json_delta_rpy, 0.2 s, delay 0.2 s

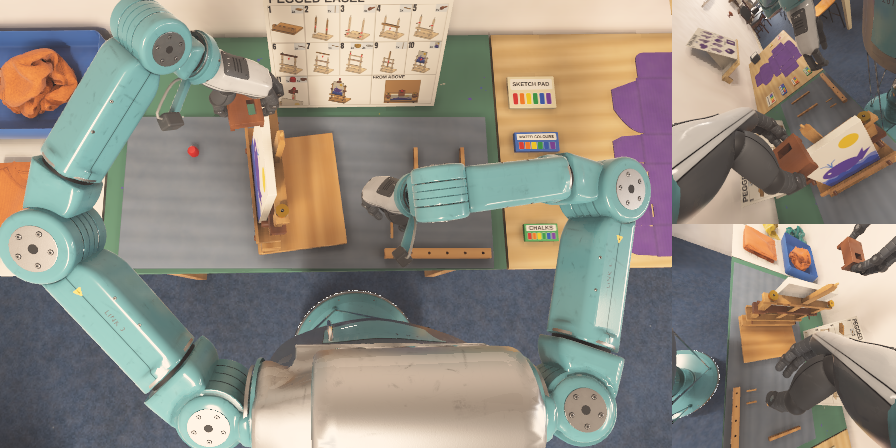R 325 -20 380, -23 -26 -94, 63 69 -35, 32, tips 15 24 124, 24 71 125, 6 71 125. L 488 220 467, -1 20 -98, -21 96 19, 49, tips 15 -14 124, 23 -78 126, 7 -78 125. Base. Camera 178 80 1154, 18 -1 -98, -1 -100 0

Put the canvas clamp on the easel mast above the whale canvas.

{"left": {"position": {"x": -6.9, "y": -10.9, "z": -2.7}, "rotation": {"roll": 0.0, "pitch": 0.1, "yaw": -0.6}, "grip": 0.36}}
